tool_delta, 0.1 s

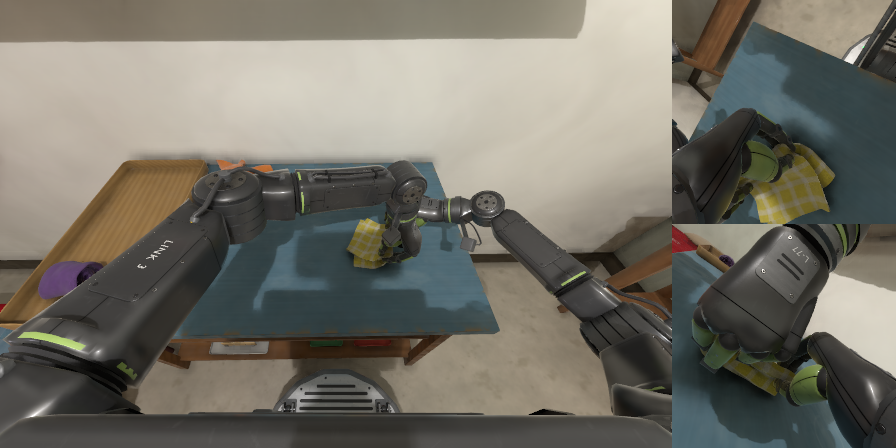R 152 531 415, -45 88 16, -83 -47 31, 0, tips 16 41 123, 24 56 125, 6 55 125, -10 43 56, -22 42 51. L 120 531 325, -43 89 16, -83 -46 31, 0, tips 16 -40 123, 24 -53 125, 7 -53 125, -10 -43 56, -22 -42 51. Base. Head 0 51. Camera 1332, 0 78 62, 100 0 0

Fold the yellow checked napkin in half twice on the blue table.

R500487500500500500500t502515494i498492497m499492496r500500500l500500500 L500487501500500500500t501484494i497509496m499508496r500500500l501500500 B500500500 E500499
